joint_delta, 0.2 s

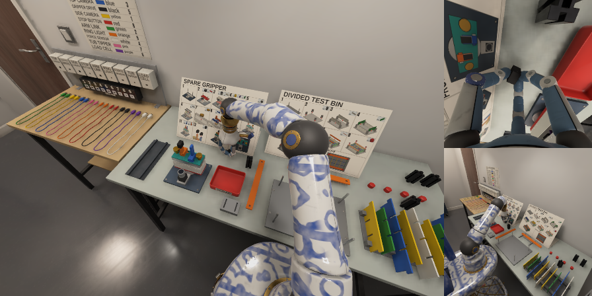R joints -16 53 36 70 -31 66 -112, 537 328 840, 1 -1 -100, -96 28 -1, 11, tips 0 -23 146, 7 5 146, -7 5 146. Torso joints 456. Base. Camera 14 177 1478, 63 22 -75, 33 -94 0

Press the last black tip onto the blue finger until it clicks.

R500490504488506522495489t500508497i497494498m503494497 B500500500
